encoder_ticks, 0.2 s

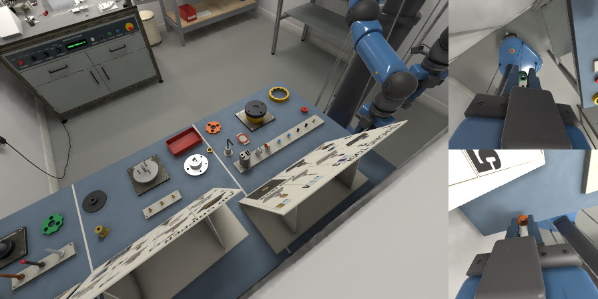R joints -36 27 62 0 -88 66, 495 87 59, 0 0 -100, -49 -87 0, 21. L joints -14 -18 129 0 -111 44, 304 159 131, -1 0 -100, 50 -87 0, 21. Torso joints 820. Base. Camera 1147 -18 680, -44 -37 -82, -58 81 -5
1637,2353,2751,2048,1042,2796,21,1886,1840,3513,2048,788,2549,21,820,0,0,2048

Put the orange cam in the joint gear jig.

1638,2327,2815,2048,1002,2738,0,1886,1840,3513,2048,788,2549,0,820,0,0,2048
